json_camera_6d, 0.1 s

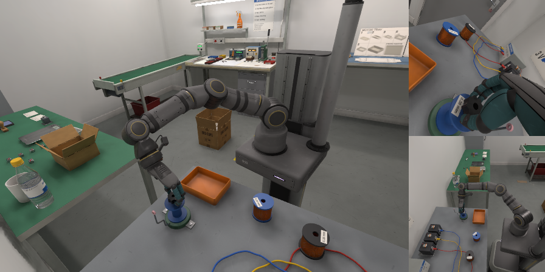R -89 178 590, 8 85 52, 70 32 -64, 29, tips 14 18 104, 20 60 105, 5 60 105. Base. Camera 539, -8 -86 -51
{"arm": {"position": [-0.089, 0.178, 0.590], "rotation": [0.707, -0.416, 0.571, 0.702, 0.317, -0.638], "gripper": 0.029, "thumb": [0.014, 0.018, 0.104], "index": [0.020, 0.060, 0.105], "middle": [0.005, 0.060, 0.105]}, "base": [0.000, 0.000, 0.000]}

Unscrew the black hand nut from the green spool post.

{"arm": {"position": [-0.090, 0.179, 0.588], "rotation": [0.920, -0.264, 0.291, 0.384, 0.451, -0.806], "gripper": 0.030, "thumb": [0.014, 0.017, 0.104], "index": [0.020, 0.060, 0.105], "middle": [0.005, 0.061, 0.105]}, "base": [0.000, 0.000, 0.000]}
